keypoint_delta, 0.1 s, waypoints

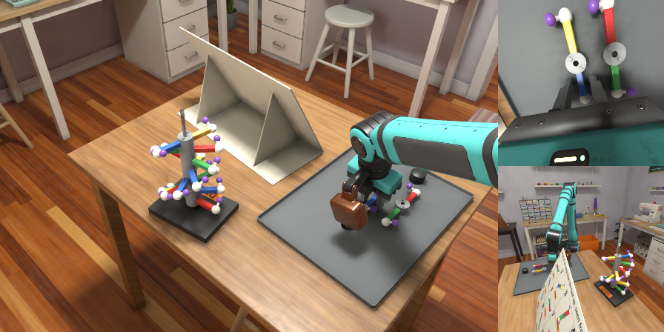R 289 752 729, 17 97 17, 70 0 -72, 31. Camera 1524, 0 66 75, 100 0 0

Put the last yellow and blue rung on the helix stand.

R498500500523501477480501522
